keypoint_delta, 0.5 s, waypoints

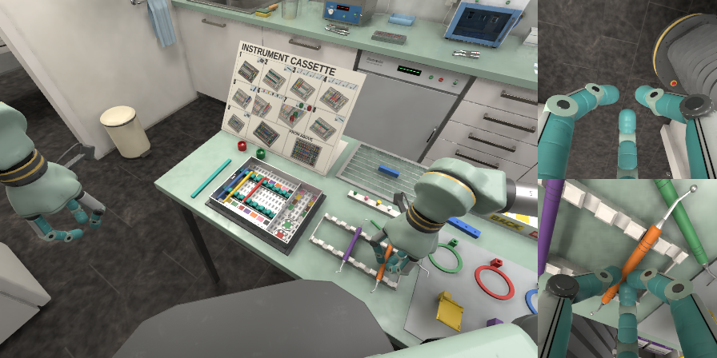R 270 539 223, -8 99 -11, 83 0 -56, 4, tips 0 -15 146, 6 5 146, -6 4 146. L -362 421 250, 0 100 0, 99 0 15, 20, tips 0 18 146, 16 -9 147, -15 -9 147. Base. Head -11 49. Camera 564, 0 75 66, 100 0 0

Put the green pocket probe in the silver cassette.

R479482514504499498496499503t500506498i494496497m506496497 L500500500504500501495500499t500501501i499500500m500500500 B500500500
